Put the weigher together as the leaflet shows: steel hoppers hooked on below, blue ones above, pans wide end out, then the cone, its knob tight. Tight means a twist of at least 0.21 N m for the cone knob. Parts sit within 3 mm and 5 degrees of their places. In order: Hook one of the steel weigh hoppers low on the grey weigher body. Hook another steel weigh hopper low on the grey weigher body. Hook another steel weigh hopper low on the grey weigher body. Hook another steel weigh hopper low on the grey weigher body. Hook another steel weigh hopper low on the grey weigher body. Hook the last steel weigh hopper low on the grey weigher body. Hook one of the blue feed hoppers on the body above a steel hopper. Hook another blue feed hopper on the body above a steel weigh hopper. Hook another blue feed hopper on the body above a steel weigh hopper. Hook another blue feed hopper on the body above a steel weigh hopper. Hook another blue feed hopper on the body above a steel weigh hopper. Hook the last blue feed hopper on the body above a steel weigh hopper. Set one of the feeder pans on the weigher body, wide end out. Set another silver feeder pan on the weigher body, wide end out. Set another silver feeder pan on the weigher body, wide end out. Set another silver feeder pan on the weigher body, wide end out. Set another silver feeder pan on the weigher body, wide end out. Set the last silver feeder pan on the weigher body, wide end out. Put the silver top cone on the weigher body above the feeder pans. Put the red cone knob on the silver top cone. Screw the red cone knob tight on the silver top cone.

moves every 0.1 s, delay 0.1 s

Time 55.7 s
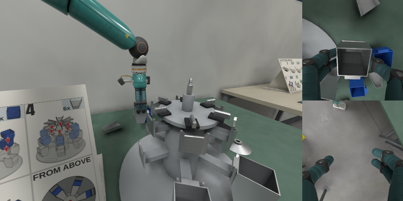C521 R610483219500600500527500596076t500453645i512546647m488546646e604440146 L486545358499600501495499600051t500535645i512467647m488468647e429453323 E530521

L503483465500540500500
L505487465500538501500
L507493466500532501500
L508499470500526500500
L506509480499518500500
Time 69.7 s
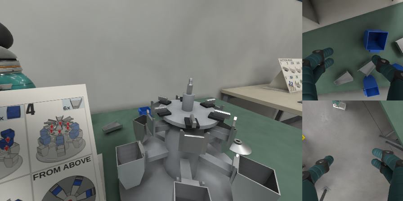C521 R610483219500600500527500596076t500453645i512546647m488546646e604440146 L401546323500600501402501482076t500547646i512454647m488454647e363449268 E530521

L471516484
L478517488
L484518491e502496502
L491512496e503496505
L497504499
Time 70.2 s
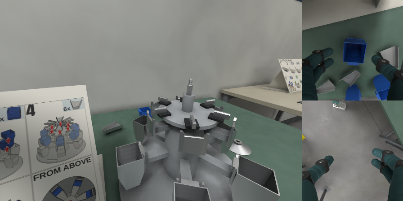C521 R610483219500600500527500596076t500453645i512546647m488546646e604440147 L388555316500600500402500479076t500547646i512454647m488454647e362448265 E530521

hold
hold
L501510503499502500500t500495500i500504500m500505500
L501521507499504501500e510498530
L501526506t500495500i500504500m500505500e512499533
